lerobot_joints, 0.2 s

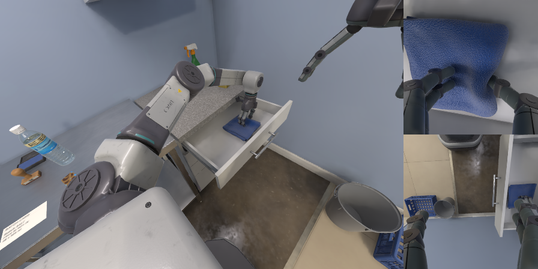R joints 142 3 -94 75 127 -97 -17, 556 90 1151, 0 0 -100, 0 100 0, 126, tips 0 -75 146, 12 74 147, -12 74 147. L joints -66 147 36 45 -47 73 -2, 702 407 764, -15 0 -99, 99 0 -15, 49, tips 0 34 146, 12 -32 147, -12 -32 147. Torso joints 158. Camera 184 74 1322, 36 60 -72, 73 -66 -18
{"right_j1.pos": 141.9, "right_j2.pos": 2.9, "right_j3.pos": -94.3, "right_j4.pos": 75.0, "right_j5.pos": 127.3, "right_j6.pos": -97.3, "right_j7.pos": -16.8, "right_grip.pos": 100, "right_thumb_x.pos": 0.0, "right_thumb_y.pos": -74.9, "right_thumb_z.pos": 145.6, "right_index_x.pos": 11.5, "right_index_y.pos": 73.6, "right_index_z.pos": 146.7, "right_middle_x.pos": -11.5, "right_middle_y.pos": 73.6, "right_middle_z.pos": 146.7, "left_j1.pos": -66.0, "left_j2.pos": 147.1, "left_j3.pos": 35.8, "left_j4.pos": 44.8, "left_j5.pos": -46.8, "left_j6.pos": 73.3, "left_j7.pos": -2.2, "left_grip.pos": 39, "left_thumb_x.pos": 0.0, "left_thumb_y.pos": 33.6, "left_thumb_z.pos": 145.6, "left_index_x.pos": 11.5, "left_index_y.pos": -32.0, "left_index_z.pos": 146.8, "left_middle_x.pos": -11.5, "left_middle_y.pos": -32.1, "left_middle_z.pos": 146.8, "t1.pos": 157.8}

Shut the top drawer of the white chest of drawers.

{"right_j1.pos": 141.9, "right_j2.pos": 3.3, "right_j3.pos": -94.3, "right_j4.pos": 75.6, "right_j5.pos": 127.3, "right_j6.pos": -97.2, "right_j7.pos": -16.7, "right_grip.pos": 100, "right_thumb_x.pos": 0.0, "right_thumb_y.pos": -74.9, "right_thumb_z.pos": 145.6, "right_index_x.pos": 11.5, "right_index_y.pos": 73.6, "right_index_z.pos": 146.8, "right_middle_x.pos": -11.5, "right_middle_y.pos": 73.6, "right_middle_z.pos": 146.8, "left_j1.pos": -65.5, "left_j2.pos": 146.8, "left_j3.pos": 35.7, "left_j4.pos": 45.4, "left_j5.pos": -46.9, "left_j6.pos": 73.1, "left_j7.pos": -2.1, "left_grip.pos": 47, "left_thumb_x.pos": 0.0, "left_thumb_y.pos": 40.1, "left_thumb_z.pos": 145.6, "left_index_x.pos": 11.5, "left_index_y.pos": -38.5, "left_index_z.pos": 146.8, "left_middle_x.pos": -11.5, "left_middle_y.pos": -38.6, "left_middle_z.pos": 146.8, "t1.pos": 157.8}
